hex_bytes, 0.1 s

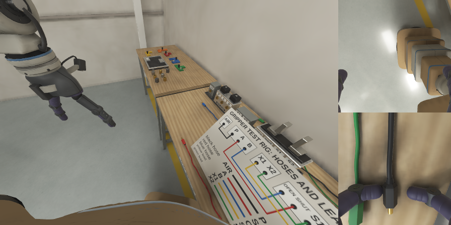R 743 599 5, 0 100 0, 90 0 43, 29, tips 0 -23 130, 0 23 130. L -233 245 202, 0 100 0, 99 0 -15, 126, tips 0 75 146, 0 -74 147. Base. Camera 1447, 0 73 68, 100 0 0

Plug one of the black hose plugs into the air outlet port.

800800800800800800D4F80081F7FA8007E68008007FC801800800800000800800800800800800800800800
